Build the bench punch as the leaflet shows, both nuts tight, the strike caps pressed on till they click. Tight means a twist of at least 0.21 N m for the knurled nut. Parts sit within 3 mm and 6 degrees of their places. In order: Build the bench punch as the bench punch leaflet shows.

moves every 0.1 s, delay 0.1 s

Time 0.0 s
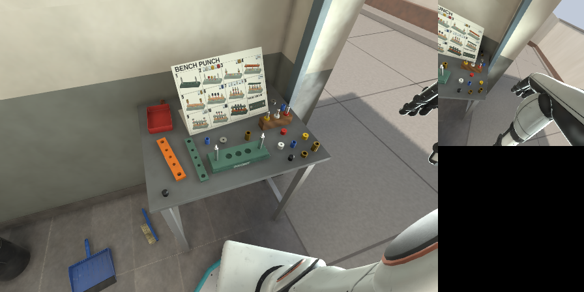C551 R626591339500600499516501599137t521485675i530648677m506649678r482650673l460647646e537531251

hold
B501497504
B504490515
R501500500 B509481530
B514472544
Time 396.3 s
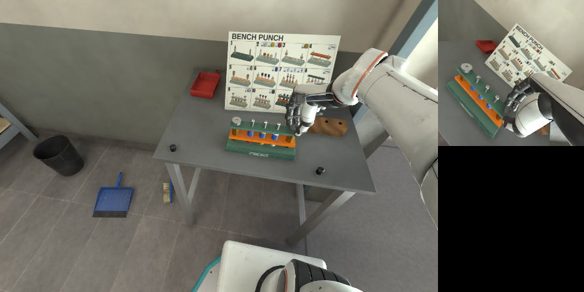C549 R560615375498600499493501600023t520543676i534587678m508587678r486560580l469560572e539532244

R498499500500521499500
R498499500500521499500
R499499500500522499500
R499499500500524499500
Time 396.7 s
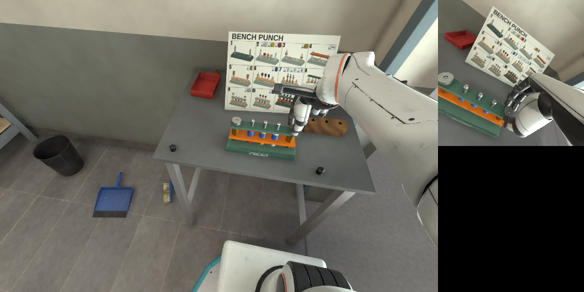C549 R560615374498600499526501597023t520543676i534587678m508587678r486560580l469560572e541533241

R499499500500526499500
R499499501500527499500
R499499501500528499500
R499499501499528500500
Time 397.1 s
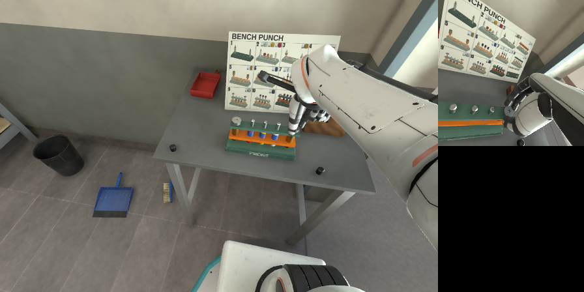C549 R561615374499600501561500580023t520543676i534587678m508587678r486560580l469560572e544532243

R499499501499528500500
R499499501499528499500
R499499501499528499500
R500499502499528500500
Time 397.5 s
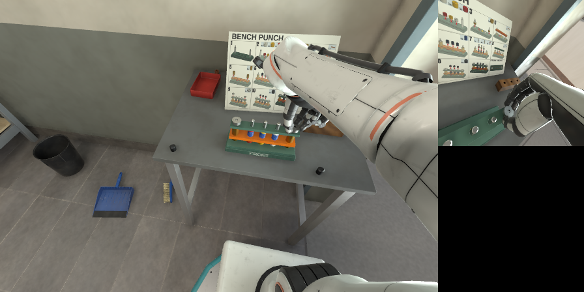C549 R560615374499600501588500547023t520544676i534587678m508587678r486560580l469560572e545531254

R500499502499529500500
R500499501499528500500t504512497r500501499
R500499501499528500500
R500499502499528500500
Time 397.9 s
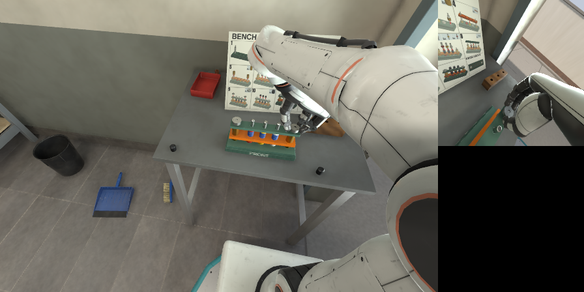C549 R560615374500600502600500506023t520543676i534587678m508587678r486560580l469560572e543531268

R500499502499528500500
R501499501500529501500
R501499501500529501500
R501499501499528500500
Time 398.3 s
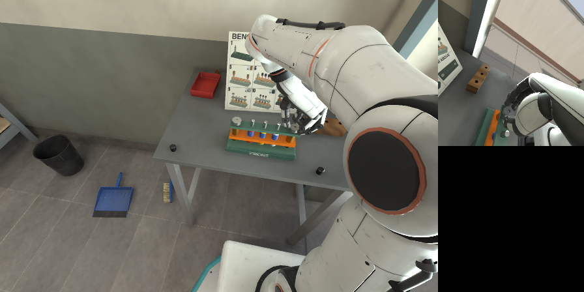C549 R560615373500600502593501463023t520544676i534587678m508587678r486561579l469560572e541533282

R501499501499528500500
R501499501500528501500
R501499501500528501500
R501499501500528500500
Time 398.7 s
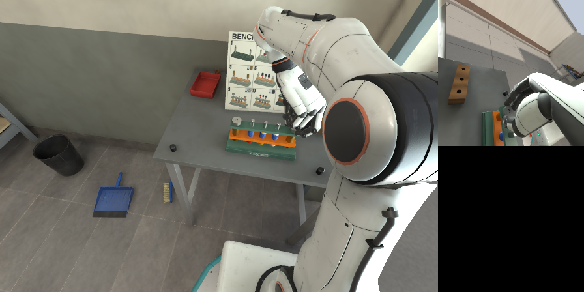C550 R559615373500600502569501428023t520544676i534587678m508587678r486561579l469560572e541536293

R501499501500528500500
R501499500500529501500
R502499500500529501500
R502499500500528501500
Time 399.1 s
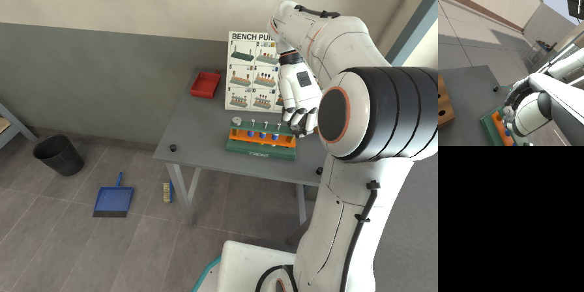C550 R559615374501600501528501404023t521544676i534588678m508587678r486561579l469560572e545541303

R501499500500528501500
R501499500501528501500
R502499499501529501500
R502499499500529501500
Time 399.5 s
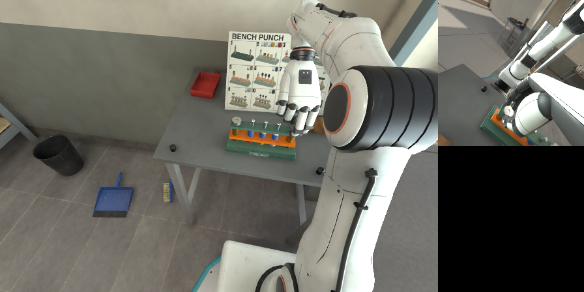C550 R559615374501600501491501400023t521544676i534588678m508587678r486561579l469560572e548543306

R501499499500528500500
R501499499501526500500
R501498499501523501500
R501498499501517501500
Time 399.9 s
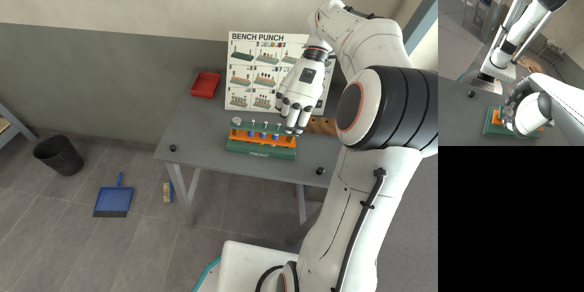C550 R559615374502600500451501413023t521544676i534588678m508587678r486561579l469560572e552543305

R501499499501509501500
hold
hold
Rt502510498
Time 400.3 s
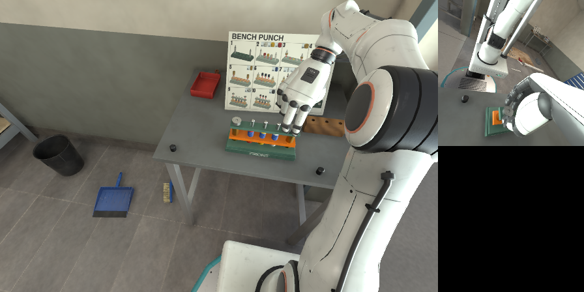C550 R559615375501600499437500422023t521544676i534588678m508587678r486561579l469560572e554542304

Rt501504499i499497499m500498499
Rt500499500i500501500m500501500
Rt500499500
Rt500498500i500502500m500502500
Rt500498500i500502500m500502500
Rt500497500i500503500m500503500
Rt500498500
Ri500502500m500503500r500499502l500499502
Rr500497509l501497507
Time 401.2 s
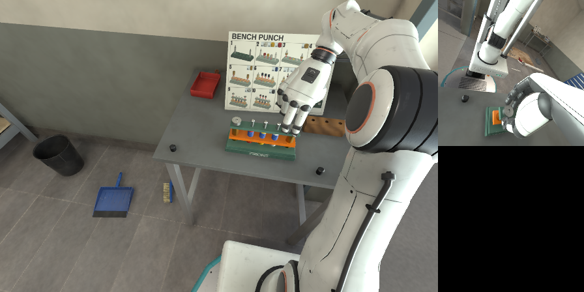C550 R559615375501600500438500422031t521540676i534592678m508591678r486561579l469560572e554542304

Rr500499507l500498505
Rr500499504l501498507
Rr500500503l500500504
R500497499500498500500l500500502
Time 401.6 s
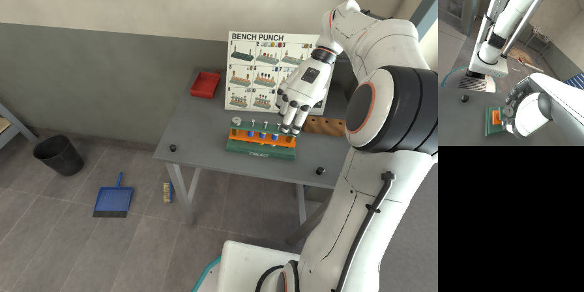C550 R559615375501600500438500422033t521540676i534593678m508593678r486559587l469557579e554542304

R499495499500496500500r500501504l500500502
R498495499501491500500r500500503
R499496499500485500500r500500503
R499497499500476500500r500499502l501499501
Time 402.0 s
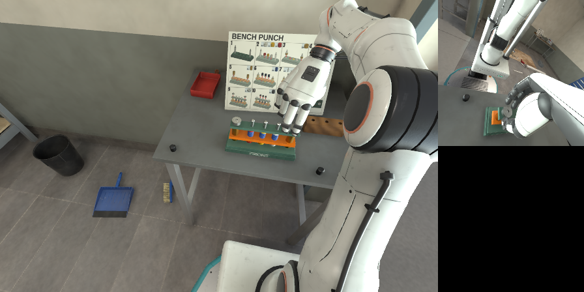C550 R559614374501600501446501416033t521540676i534593678m508593678r486559591l469557583e553542304

R500499499500468499500r500499502l501499501
R500499499499462499500l501499501
R500500499499460499500r500499501l501500501
R499500499499460499500
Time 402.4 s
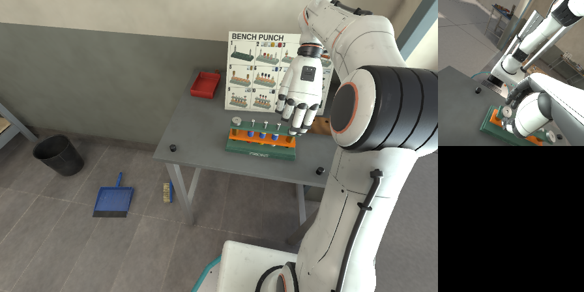C550 R559613374500600501485501401033t521539676i534593678m508593678r486558593l470556584e549542305

R500499498499463499500
R500497499499470499500
R500493499500476499500
R501490499500480500500
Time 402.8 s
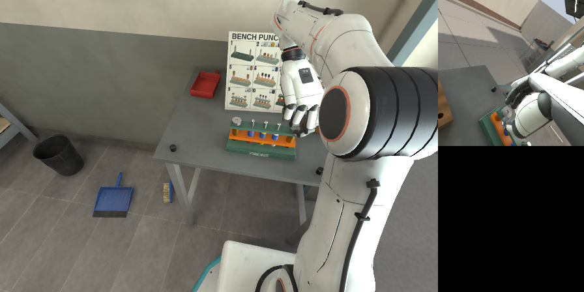C550 R559613374500600501539501408033t521539676i534593678m508593678r486557594l470556584e544540301

R501489499500481500500
R500491499500481500500
R500492498500481499500
R501495498500475499500
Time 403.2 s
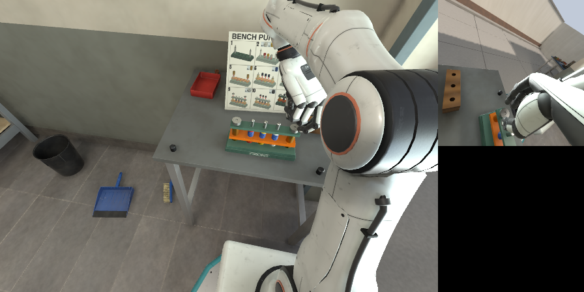C550 R559609374499600500565501424033t521539676i534593678m508593678r486557594l470556584e542537295

R500498499500467500500
R500499499501462500500
R500498499501458500500
R500498499501457500500
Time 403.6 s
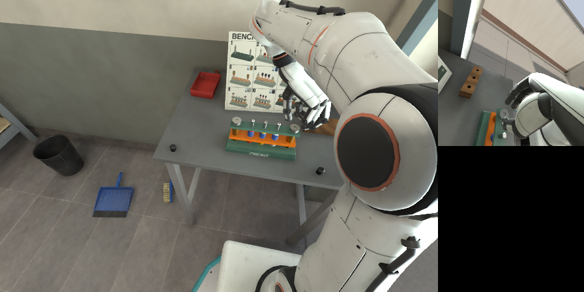C550 R560608374499600499592500462033t521539676i534593678m508593678r486557594l470556584e541533282

R500498498501456500500
R500499498501456500500
R500499498502457500500
R500499499502457501500
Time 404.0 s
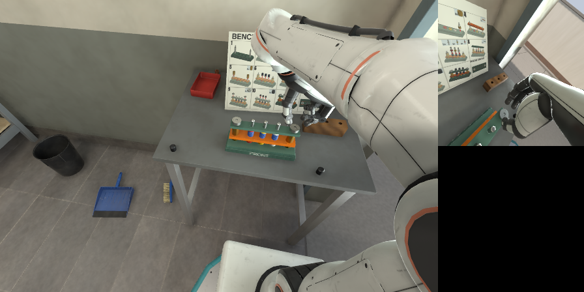C549 R560608374500600498596501528033t521539676i534593678m508593678r486557594l470556584e544530261

R500498499501457501500
R501498498502462501500
R501498498502468501500
R501498499502471501500
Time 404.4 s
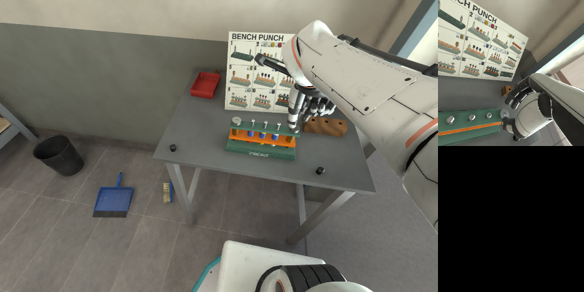C549 R560608374500600497561502579033t521539676i534593678m508593678r486557594l470556584e544532245

R501499500502474501500
R502499500501477501500
R502499499501478501500
R501499500501477501500
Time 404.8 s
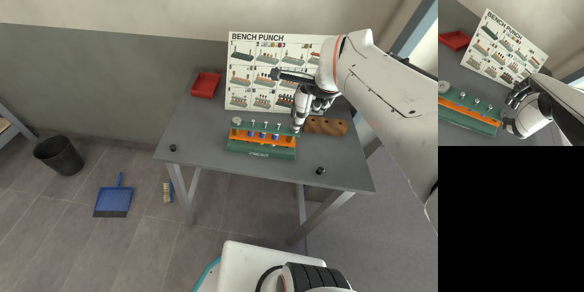C549 R560608375501600498524502597033t521539676i534593678m508593678r486557594l470556584e541533240

R501499500501477501500
R501499500500477502500
R501499500500477502500
R501500500500476501500
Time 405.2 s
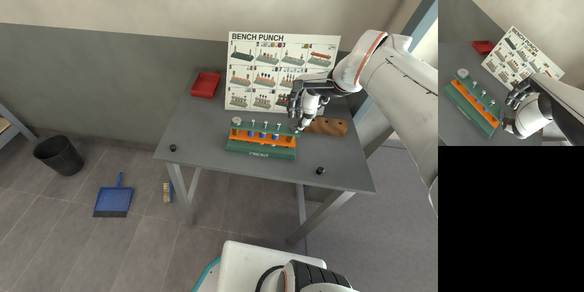C549 R560608375501600498484502599033t521539676i534593678m508593678r486557594l470556584e539532245

R501500500500474501500
R501499500500471502500
R501499500500469502500
R501500500499465501500
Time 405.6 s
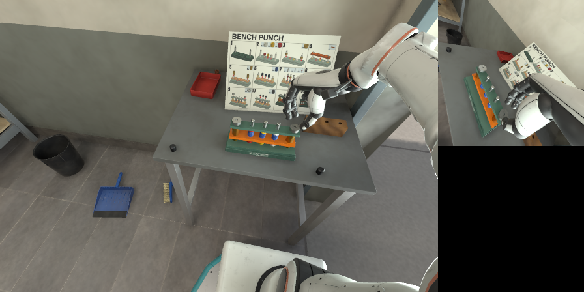C549 R560608375502600499450502587033t521539676i534593678m508593678r486557594l470556584e540531253

R501500500498462501500
R501500501498461502500
R500500500498464502500
R501503499498473502500
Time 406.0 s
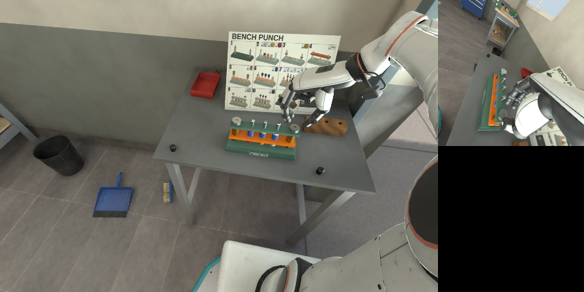C549 R560608375502600501411502546033t521539676i534594678m508593678r486557594l470556584e547531269

R501506499499482501500
R501509499499489501500
R500511499499494501500
R501508499
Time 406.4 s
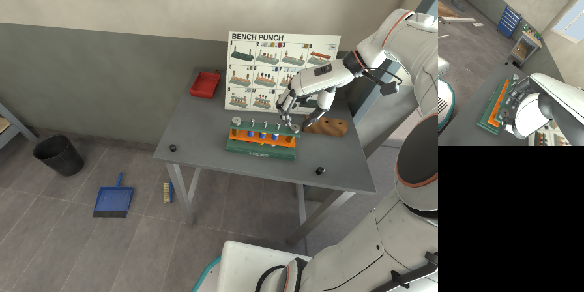C549 R559610375501600501401501517033t521539676i534593678m508593678r486557594l470556584e552532279

R500504499499500500500
hold
hold
hold
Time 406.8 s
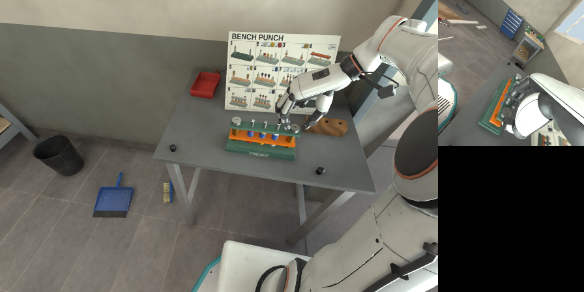C549 R559613375501600500401501515033t521539676i534593678m508593678r486557594l470556584e552533280

R500502499
R500505499
R500506499
R500504499
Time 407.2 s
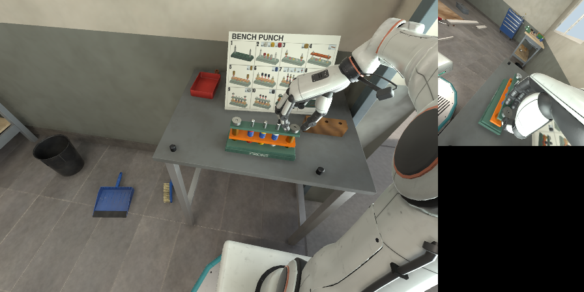C549 R559614375501600500401501515033t521539676i534593678m508593678r486557594l470556584e552533280

hold
R500501498m501500499
hold
hold
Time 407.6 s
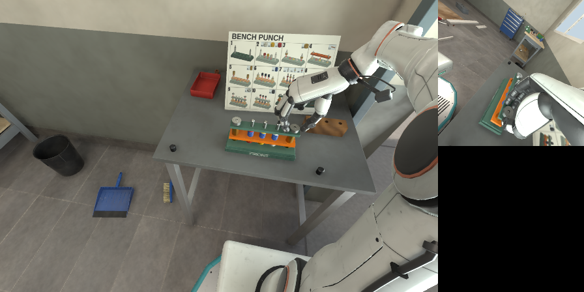C550 R559615375501600500401501515033t521539676i534593678m509593678r486557594l470556584e552533280

hold
Rt500502500i499496500m500499501
Rt500504500i499494500m500497501
Rt500504500m500496500
R500499499t500504500i500494500m500495500
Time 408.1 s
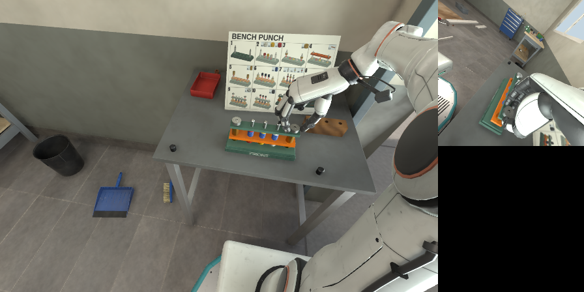C550 R559615375501600500401501515027t521541676i533589678m509591678r486557594l470556584e552533280

Rt500499500i500494500m500495500
Rt501500500i500498500m500499500
Rt501506499i500498499m500499499r500500499l500500499
Rt501512497i499497498m500497498r500500496l500500496
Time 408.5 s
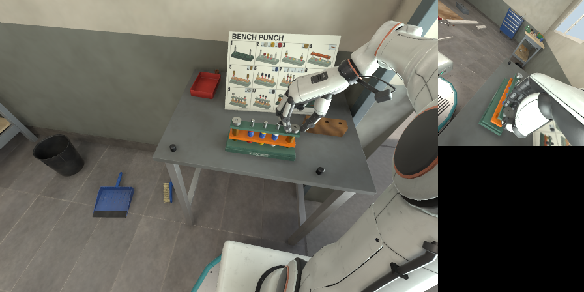C549 R559615375501600500401501515025t521541677i534586679m509588678r486557594l470556584e552533280

Rt501515497i499494498m500495498
Rt501513497i499494498m500495498r500500496l501501496
Ri499493498m500494498r500500496l501501496
Rr500500496
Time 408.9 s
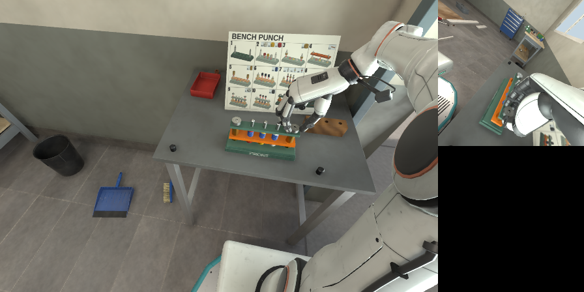C549 R559615375501600500401501515023t521544677i534586678m509588678r486557589l470556580e552533280

Rr500501496l500501497
Rr500501496l500501497
R500499499500501500500
R500499499500508500500r499501496l500501497
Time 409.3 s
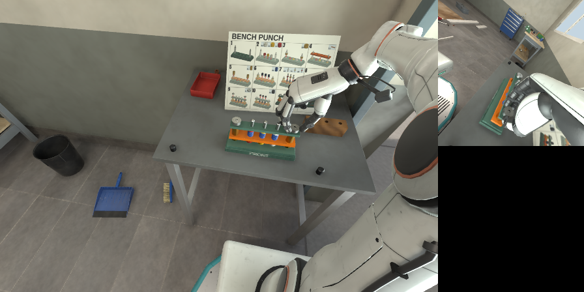C549 R559615375501600500401501515022t521543677i534586678m509588678r486558584l470558576e552533280

R500499499500515500500
R500499499501521500500
R500499499501525500500r500502498l500501499
R500499499501527500500
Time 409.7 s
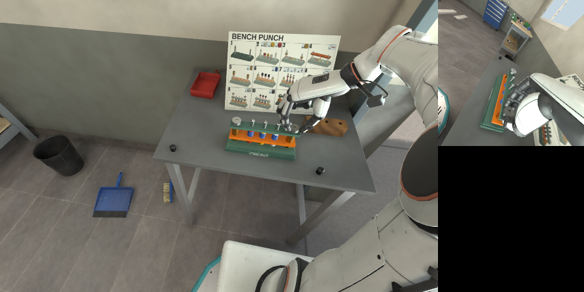C550 R560615375501600499408501539022t521544677i534586678m509588678r486558581l469559573e550532275

R499499499501527500500
R499499499501527499500r499502499
R499499499501527499500
R499499499501527500500
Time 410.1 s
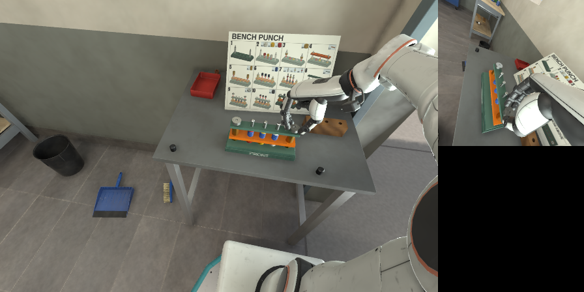C549 R560615375501600498432502573022t521544677i534585678m509588678r486561579l469560572e545530263

R500499499501527500500
R499499499501527499500
R499500499501527498500
R499500499501526499500
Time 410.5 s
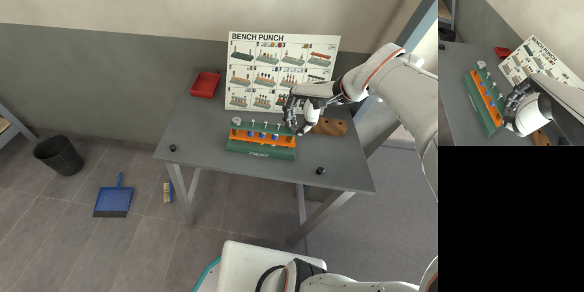C549 R560615375500600498467502594022t520544677i534585678m509588678r485561579l469560572e540531251

R499499499501524499500
R499499499500522499500
R499500499500522499500t503513497m499493497
R499500499500522499500
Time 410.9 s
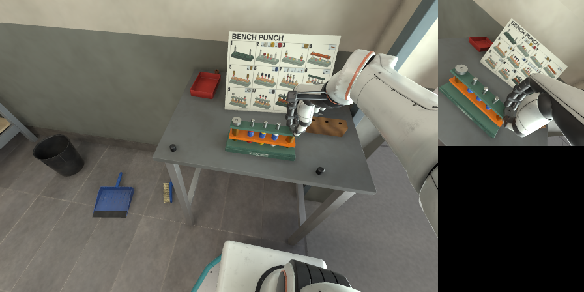C549 R560615375500600498503502600022t520544677i534585678m509589678r485561579l469560572e539532243

R499500499500521499500
R499500500500522499500
R499500500500523499500
R499500500500525499500
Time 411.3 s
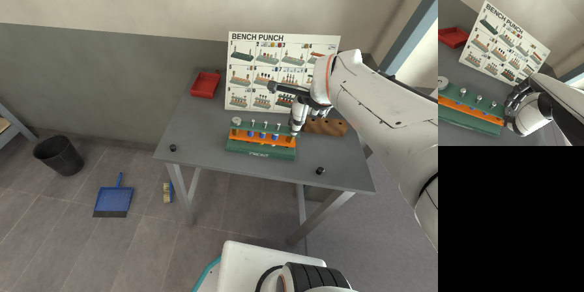C549 R560615374499600499539501592022t520544677i534586678m508589678r485561579l469560572e542533241

R499500500499527499500
R499499500499527499500
R500499500499527499500t504511497m500492497
R500500500499527500500
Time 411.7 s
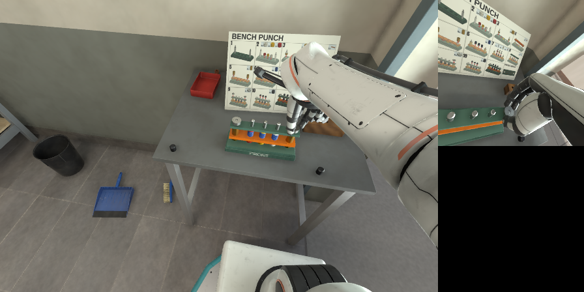C549 R560615374499600500569501572022t520545676i534586678m508589678r485561579l469560572e544532245

R499499501499527500500
R499499501499527499500
R499500501499527499500
R499500501499528500500
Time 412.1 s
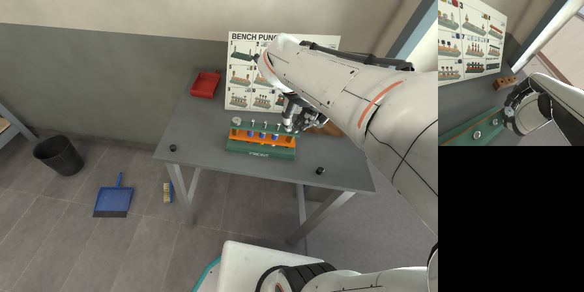C549 R560615374499600500592500539022t521545676i534586678m509589678r485561579l469560572e545531256

R500499501499527500500
R500500501499527500500
R500500500499527500500
R500499500499527500500
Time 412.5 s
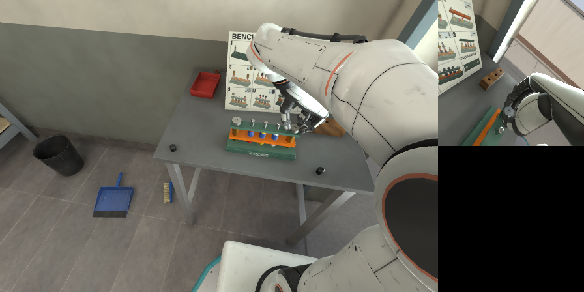C549 R560615374499600501600501498022t521544676i534586678m509589678r485561579l469560572e543531270

R500499501499527500500
R500500501499527501500
R500499501499524501500
R500499501499521500500
